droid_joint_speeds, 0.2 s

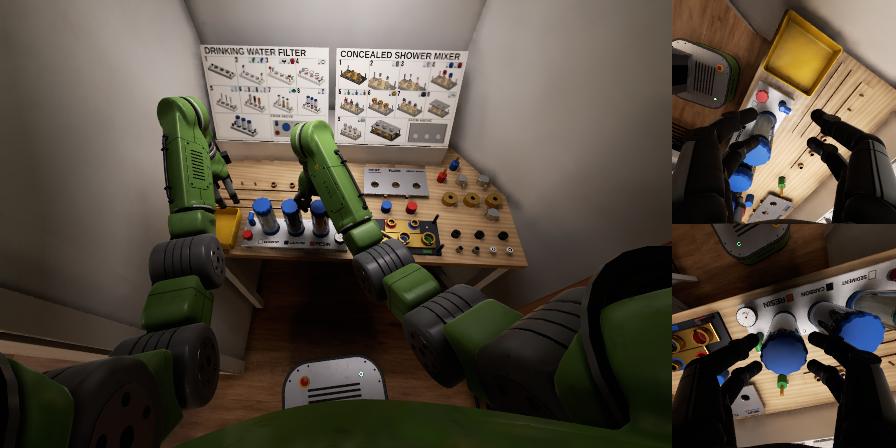R joints -21 24 20 66 124 142 78, 561 -12 173, 0 0 -100, 39 92 0, 54, tips 18 -35 146, 18 35 147, -18 36 146, -18 -35 146. L joints 5 22 41 47 126 141 -40, 611 245 216, 0 0 -100, 94 33 0, 58, tips 19 37 147, 18 -37 146, -18 -37 147, -18 36 146. Torso joints 835. Base. Camera 102 -7 846, 51 -6 -86, -12 -99 0

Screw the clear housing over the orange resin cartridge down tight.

[0.00, -0.10, 0.25, -0.19, 0.07, -0.09, -1.81, 0.57, 0.000, 0.000, 0.000, 0.000, 0.000, 0.000, 0.000, 0.000, 0.000, 0.000, 0.000, 0.000, 0.00, 0.00, 0.00, 0.00, 0.00, 0.00, 0.00, 0.54, 0.000, 0.000, 0.000, 0.000, 0.000, 0.000, 0.000, 0.000, 0.000, 0.000, 0.000, 0.000, 0.000, 0.000, 0.000, 0.00]
